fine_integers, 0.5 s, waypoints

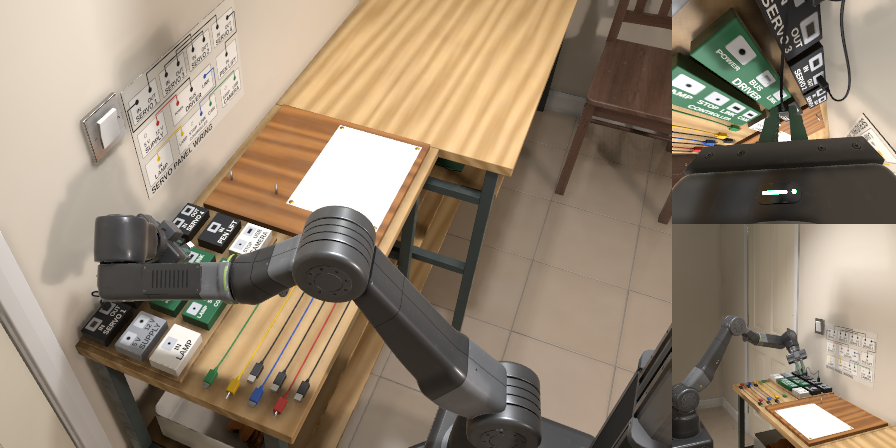R 702 -38 89, 7 -62 -79, 90 -30 31, 14. Base. Camera 99 615 1045, 27 -63 -72, -91 -40 1
70227,-3760,8939,21140,13663,-3926,1390,0,0,0

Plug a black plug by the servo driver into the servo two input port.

71294,-4172,9380,23398,11097,-337,0,2,0,-1
